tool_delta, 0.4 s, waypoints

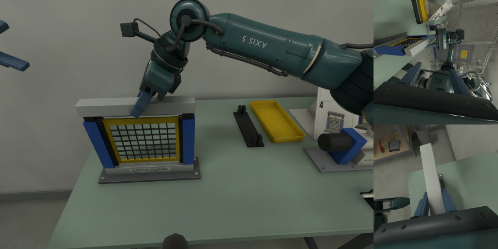R -112 236 344, -57 82 -3, -5 0 100, 30. L -309 101 329, 93 35 -14, 29 -90 -31, 70. Base. Camera 478, 0 64 77, 100 0 0

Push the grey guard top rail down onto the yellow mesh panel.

R490499513500500500471 L500500500 B500500500
